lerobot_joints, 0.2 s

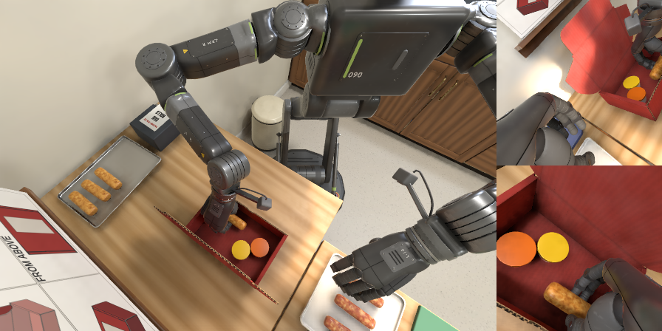R joints 65 75 -77 114 59 -76 78, 398 -377 891, -24 17 -96, 78 -55 -30, 22, tips 15 27 124, 23 64 125, 6 65 124, -10 43 56, -22 41 51. L joints 83 12 -75 77 79 -53 -1, 534 -121 1035, 7 -16 -98, -42 89 -17, 32, tips 15 -23 124, 21 -70 125, 4 -71 125, -12 -71 122, -28 -73 110. Torso joints 322. Base. Camera 581 -317 1539, -48 -1 -88, -1 100 -1
{"right_j1.pos": 64.5, "right_j2.pos": 75.3, "right_j3.pos": -77.0, "right_j4.pos": 114.1, "right_j5.pos": 58.9, "right_j6.pos": -76.1, "right_j7.pos": 77.7, "right_grip.pos": 23, "right_thumb_x.pos": 14.5, "right_thumb_y.pos": 27.2, "right_thumb_z.pos": 124.0, "right_index_x.pos": 23.4, "right_index_y.pos": 64.2, "right_index_z.pos": 124.9, "right_middle_x.pos": 5.8, "right_middle_y.pos": 64.7, "right_middle_z.pos": 124.5, "right_ring_x.pos": -10.0, "right_ring_y.pos": 43.1, "right_ring_z.pos": 55.7, "right_little_x.pos": -21.7, "right_little_y.pos": 41.5, "right_little_z.pos": 50.7, "left_j1.pos": 82.5, "left_j2.pos": 11.6, "left_j3.pos": -75.4, "left_j4.pos": 77.4, "left_j5.pos": 79.5, "left_j6.pos": -53.3, "left_j7.pos": -1.0, "left_grip.pos": 34, "left_thumb_x.pos": 15.2, "left_thumb_y.pos": -22.9, "left_thumb_z.pos": 124.3, "left_index_x.pos": 21.4, "left_index_y.pos": -69.9, "left_index_z.pos": 125.1, "left_middle_x.pos": 3.9, "left_middle_y.pos": -70.6, "left_middle_z.pos": 125.4, "left_ring_x.pos": -12.5, "left_ring_y.pos": -71.2, "left_ring_z.pos": 121.6, "left_little_x.pos": -27.8, "left_little_y.pos": -73.1, "left_little_z.pos": 109.6, "t1.pos": 322.0, "forward.pos": 0.0, "left.pos": 0.0, "turn_left.pos": 0.0}

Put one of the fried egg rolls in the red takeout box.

{"right_j1.pos": 64.1, "right_j2.pos": 75.2, "right_j3.pos": -77.1, "right_j4.pos": 114.0, "right_j5.pos": 58.4, "right_j6.pos": -75.7, "right_j7.pos": 77.9, "right_grip.pos": 8, "right_thumb_x.pos": 15.6, "right_thumb_y.pos": 36.3, "right_thumb_z.pos": 121.8, "right_index_x.pos": 23.3, "right_index_y.pos": 59.7, "right_index_z.pos": 123.3, "right_middle_x.pos": 5.6, "right_middle_y.pos": 60.8, "right_middle_z.pos": 123.1, "right_ring_x.pos": -10.4, "right_ring_y.pos": 42.5, "right_ring_z.pos": 55.8, "right_little_x.pos": -21.3, "right_little_y.pos": 41.5, "right_little_z.pos": 50.6, "left_j1.pos": 82.5, "left_j2.pos": 11.6, "left_j3.pos": -75.4, "left_j4.pos": 77.5, "left_j5.pos": 79.5, "left_j6.pos": -53.3, "left_j7.pos": -1.0, "left_grip.pos": 34, "left_thumb_x.pos": 15.3, "left_thumb_y.pos": -23.0, "left_thumb_z.pos": 124.3, "left_index_x.pos": 21.4, "left_index_y.pos": -69.9, "left_index_z.pos": 125.1, "left_middle_x.pos": 3.9, "left_middle_y.pos": -70.2, "left_middle_z.pos": 125.4, "left_ring_x.pos": -12.4, "left_ring_y.pos": -71.3, "left_ring_z.pos": 121.6, "left_little_x.pos": -27.9, "left_little_y.pos": -73.2, "left_little_z.pos": 109.6, "t1.pos": 322.0, "forward.pos": 0.0, "left.pos": 0.0, "turn_left.pos": 0.0}
